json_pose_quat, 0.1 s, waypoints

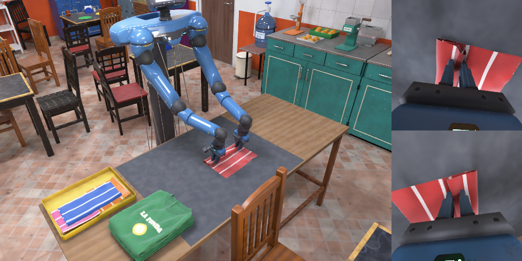R 595 -123 829, -22 1 -98, -98 1 22, 18. L 600 80 827, -21 0 -98, 98 -1 -21, 18. Base. Camera 1590 -1090 1981, -64 53 -56, 66 75 -3
{"right": {"position": [0.595, -0.123, 0.829], "rotation": [0.075, 0.699, -0.707, -0.081], "gripper": 0.018}, "left": {"position": [0.600, 0.080, 0.827], "rotation": [0.076, -0.705, -0.701, 0.076], "gripper": 0.018}, "base": [0.000, 0.000, 0.000]}

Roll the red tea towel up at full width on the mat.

{"right": {"position": [0.600, -0.122, 0.828], "rotation": [0.051, 0.701, -0.710, -0.053], "gripper": 0.028}, "left": {"position": [0.606, 0.080, 0.827], "rotation": [0.052, -0.707, -0.703, 0.047], "gripper": 0.028}}
